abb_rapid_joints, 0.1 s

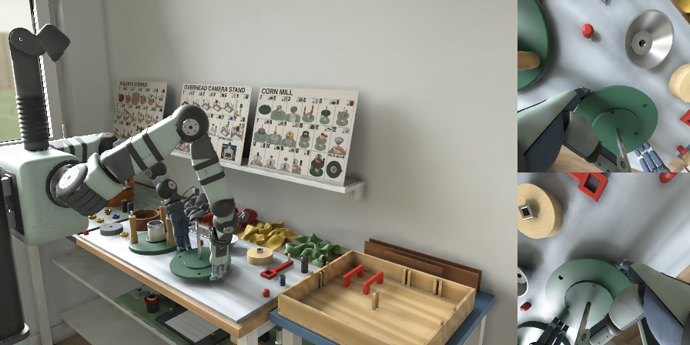R joints 133 30 -21 115 -30 -20 80, 426 -259 87, 29 90 -34, -10 -32 -94, 81, tips 13 -31 89, 18 110 90, 3 109 92, -10 111 87. L joints 94 8 71 90 37 -9 82, 449 -153 91, -5 -95 -32, -2 -32 95, 81, tips 12 31 89, 18 -111 89, 3 -111 91, -11 -112 87. Torso joints 787. Base. Camera -375 -1211 657, 70 66 -25, 68 -73 -1
T_ROB_R: MoveAbsJ [133.0,30.1,-21.5,114.7,-30.5,-19.8,80.0], vmax, fine, tool0;
T_ROB_R: g_MoveTo 80.6;
T_ROB_R: Set_thumb [12.9,-31.5,88.8];
T_ROB_R: Set_index [18.2,109.7,89.8];
T_ROB_R: Set_middle [3.5,109.3,91.7];
T_ROB_R: Set_ring [-9.9,111.0,87.0];
T_ROB_L: MoveAbsJ [93.7,8.4,70.8,90.1,36.8,-9.2,82.3], vmax, fine, tool0;
T_ROB_L: g_MoveTo 80.6;
T_ROB_L: Set_thumb [12.5,31.1,89.0];
T_ROB_L: Set_index [17.7,-111.1,88.8];
T_ROB_L: Set_middle [3.2,-111.0,90.8];
T_ROB_L: Set_ring [-10.6,-111.5,86.8];
Set_torso [787.3];
Set_base [0.0,0.0,0.0];

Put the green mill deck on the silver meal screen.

T_ROB_R: MoveAbsJ [133.1,31.2,-21.4,114.9,-31.4,-19.9,79.9], vmax, fine, tool0;
T_ROB_R: Set_thumb [13.2,-31.7,89.0];
T_ROB_R: Set_index [17.7,105.5,92.6];
T_ROB_R: Set_middle [3.4,110.3,90.7];
T_ROB_R: Set_ring [-10.1,105.8,90.7];
T_ROB_L: MoveAbsJ [93.5,8.3,71.0,90.2,36.4,-9.0,82.6], vmax, fine, tool0;
T_ROB_L: Set_thumb [12.5,31.3,88.8];
T_ROB_L: Set_index [16.9,-108.4,90.9];
T_ROB_L: Set_middle [3.2,-110.1,90.5];
T_ROB_L: Set_ring [-10.6,-104.5,92.8];
